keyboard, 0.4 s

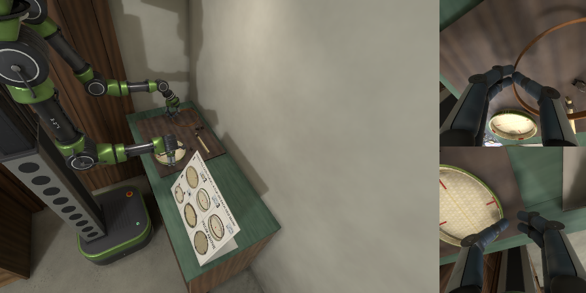R -177 953 734, 0 100 0, 25 0 -97, 13, tips 0 -15 145, 12 15 147, -12 14 147. L -228 944 1116, -9 100 1, 100 9 1, 0, tips 0 7 143, 12 -5 146, -12 -6 146. Base. Camera 1035, 7 74 67, 99 -10 0

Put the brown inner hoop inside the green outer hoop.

R> x1 L> a2 r1 s87 e38
